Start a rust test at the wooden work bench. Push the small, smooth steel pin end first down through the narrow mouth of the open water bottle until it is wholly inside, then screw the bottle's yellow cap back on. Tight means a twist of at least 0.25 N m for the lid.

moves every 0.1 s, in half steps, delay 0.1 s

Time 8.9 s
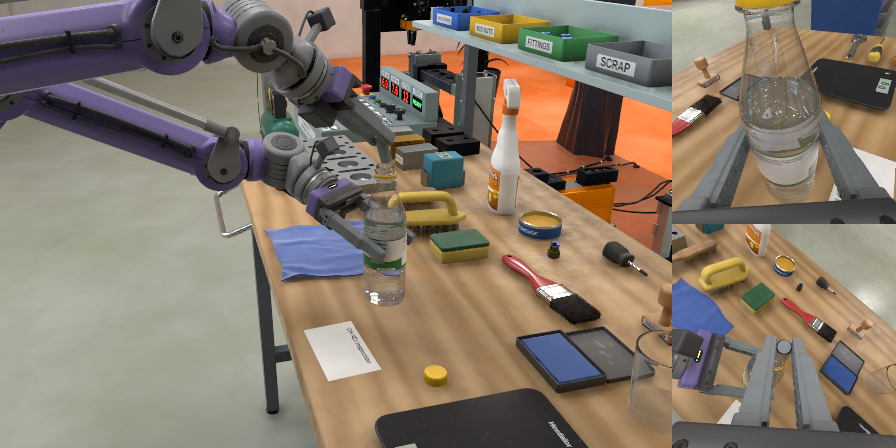C524 R515561456561563548574477437015e386523376 L520599451571534438434500425059e386538461

R497510501501500507500
R496506500502500514500
R501508498504500524500
R505512498505500531500
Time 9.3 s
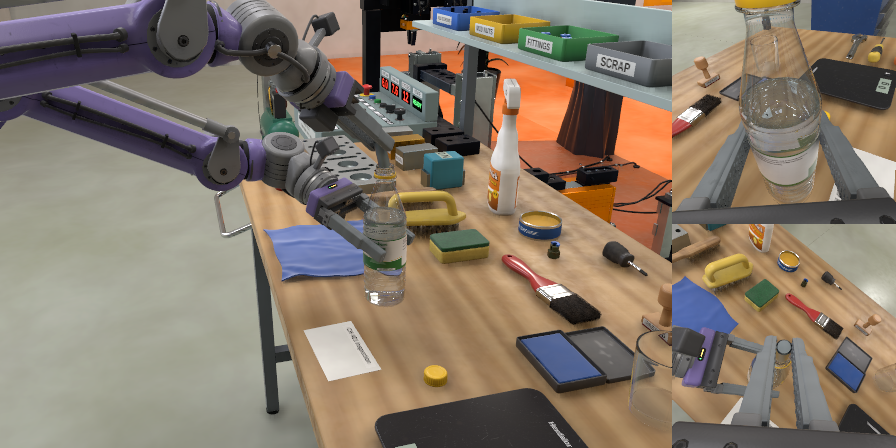C524 R515563456554568548575485436015e390525377 L520599451571534438434501425059e386538461

R510518498506500529500
R508522497505500522500
R503514499503500512500
L498498499
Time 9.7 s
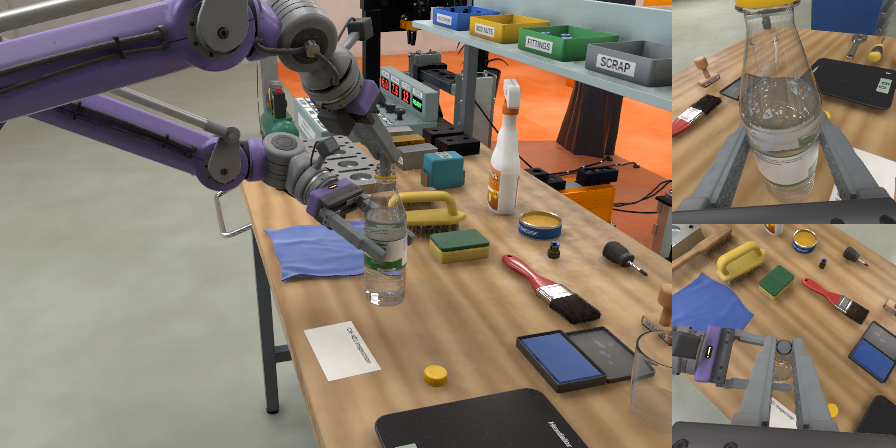C524 R517567456542575551577500436015e398531380 L521600451571535438434500425059e386538461

hold
hold
R501500498500500500540
hold
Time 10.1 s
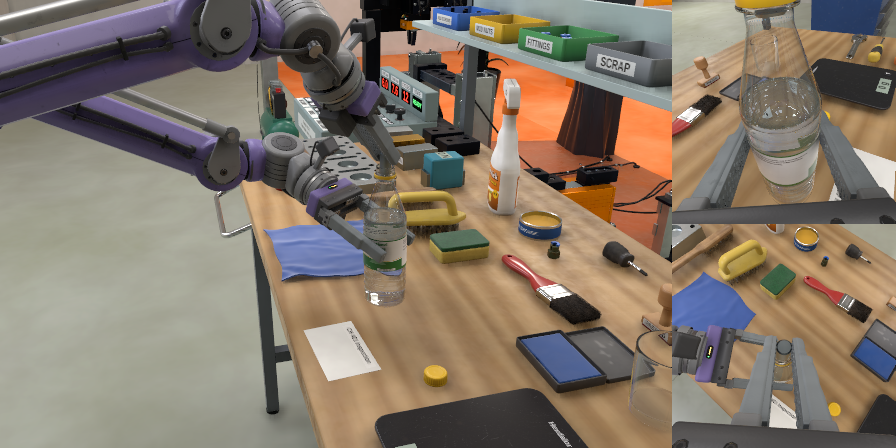C524 R517567456542575551577501436017e398531380 L520600451571534438434500425059e386538461

hold
hold
hold
hold
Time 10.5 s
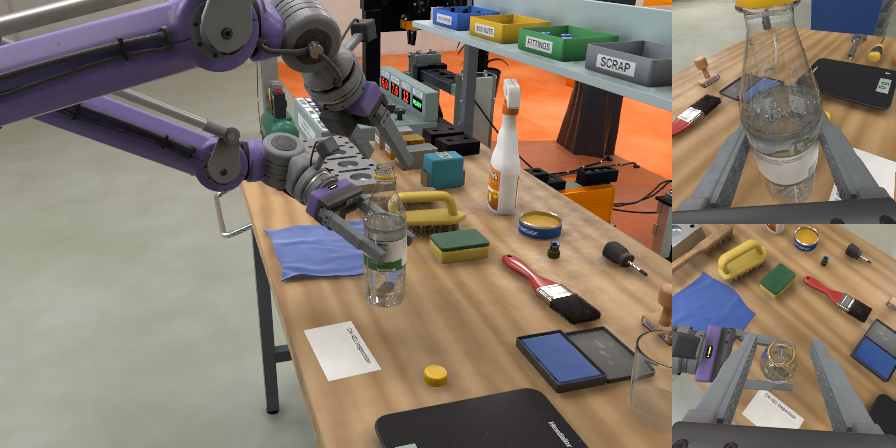C524 R517567456542575551577501436055e398531380 L520600451571534438434500425059e386538461

R498498499499498497500
R496484498493486492500
R495468496485474486500
R496462485476462477500
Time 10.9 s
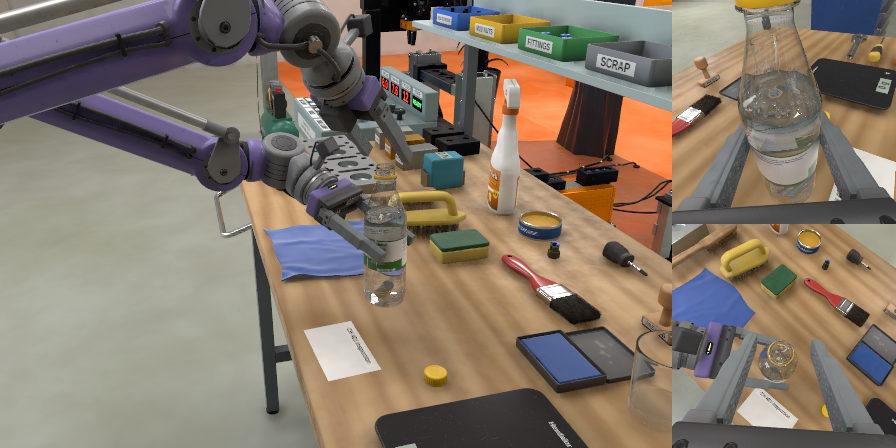C524 R516563455541576550583493444055e399532380 L520600451571534438434500425059e386538461

R495466473468452474500 L496498498
R499484462466448475500 L476498490
R504504455465446476500 L454500480
R508526451463446480500 L432502470
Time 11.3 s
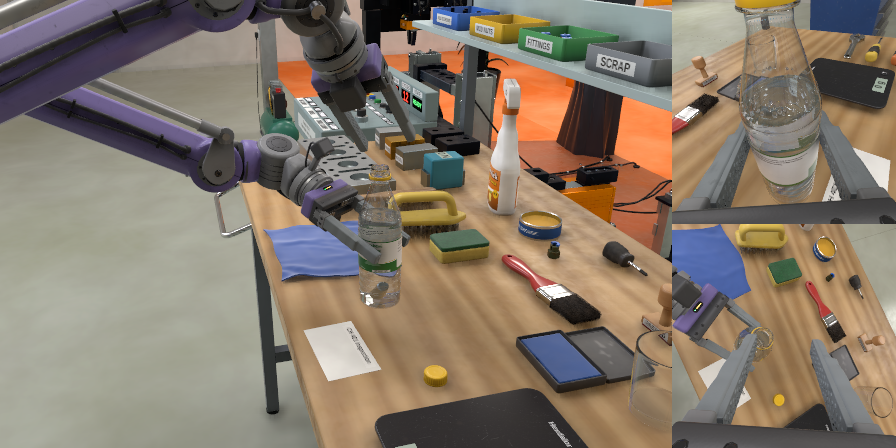C524 R516560448538580546593466483055e402534380 L516600449571534439434500424059e382535460

R514546447463446484500 L419502465
R518562449464444487500 L414502463
R520570450466442488500 L412502462
R520574454466440488500 L412502462
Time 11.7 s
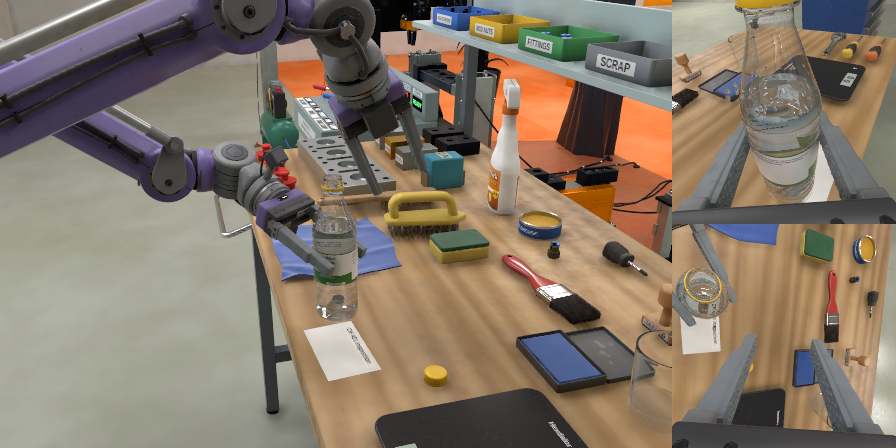C524 R520572437529588538585458532055e408540379 L498601441571534439435501424059e371525456

R520578459468440489500 L414504463
R519580460469440490500 L414506463
R521580461469440490500 L417508464
R522580459469440490500 L440518473
